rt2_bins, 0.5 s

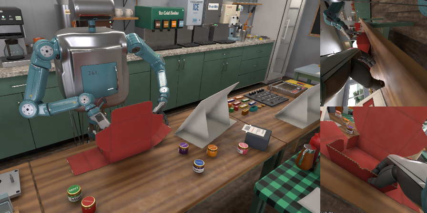R 331 -43 47, 1 27 -96, 100 4 2, 0, tips 14 39 124, 20 51 125, 4 52 124. L 333 287 23, 76 -2 -64, -4 100 -8, 61, tips 15 -9 125, 21 -85 126, 4 -84 125. Base. Camera 1282 -382 706, -74 51 -44, 55 83 4

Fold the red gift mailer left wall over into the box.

0 128 128 128 128 128 128 255 129 127 129 128 128 128 128 128 128 139 113 157 84 140 124 92 128 128 128 128 128 128 128 128 128 128 128 128
